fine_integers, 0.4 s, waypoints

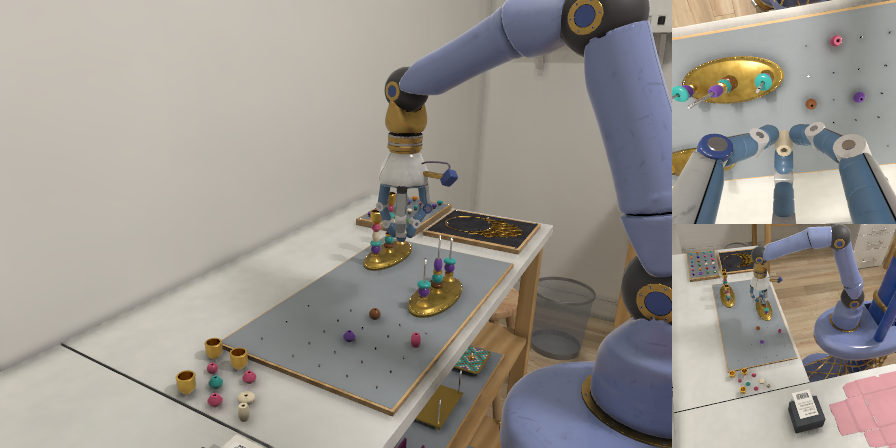R 482 -130 993, 0 -1 -100, 62 78 0, 12, tips 0 -14 147, 13 7 146, -12 7 147. Base. Camera 92 715 1330, 50 -80 -33, -85 -53 0
48154,-13026,99341,10384,29644,-80,1236,0,-1407,14653,1264,713,14632,-1216,684,14671,0,0,0

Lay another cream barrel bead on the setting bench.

51649,1247,97100,13215,28506,-71,0,0,-916,14428,548,369,14250,-576,220,14352,2,14,0
